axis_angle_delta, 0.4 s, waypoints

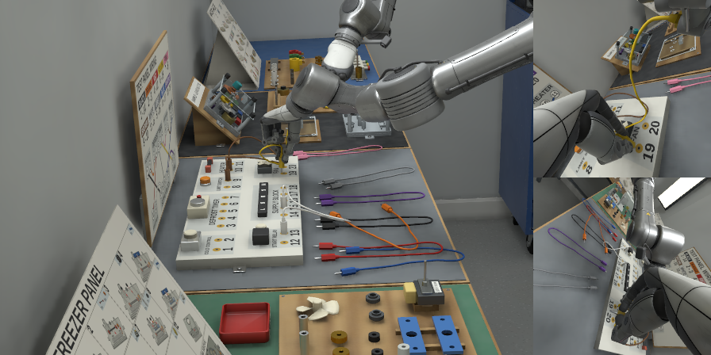R 574 -228 163, 31 -10 -94, 28 96 0, 0, tips 18 41 123, 19 62 124, 7 49 68, -11 46 60. L 696 -139 68, 10 -6 -99, -70 70 -11, 0, tips 16 -38 134, 18 -59 137, 7 -48 68, -11 -47 60. Base. Camera 665 1831 734, 3 -94 -34, -100 -2 -5

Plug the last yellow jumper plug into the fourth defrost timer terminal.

right position: -0.1 0.0 0.1; rotation: -0.33 -0.94 -0.03 0.1; thumb: 0.0 1.3 -0.5; index: 0.3 -1.2 -0.6; middle: 0.0 0.0 0.0; ring: 0.0 0.0 0.1
left position: -0.1 0.1 1.0; gripper: 0.0; thumb: 0.2 -2.0 -0.7; index: 0.4 2.2 -0.9; middle: 0.0 0.0 0.0; ring: 0.0 0.0 -0.1
base: 0.0 0.0 0.0
